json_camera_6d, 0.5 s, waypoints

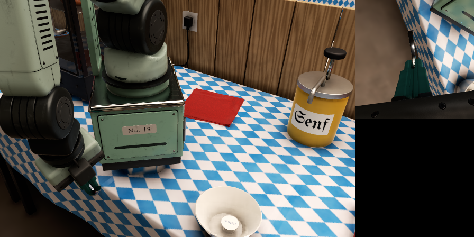R -173 126 590, 7 60 80, 72 -58 38, 4. Camera 573, 0 -83 -55
{"arm": {"position": [-0.173, 0.126, 0.590], "rotation": [-0.692, -0.546, 0.472, 0.719, -0.583, 0.378], "gripper": 0.004}}

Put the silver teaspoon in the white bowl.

{"arm": {"position": [-0.050, 0.130, 0.555], "rotation": [-0.969, -0.190, 0.158, 0.244, -0.646, 0.723], "gripper": 0.004}}
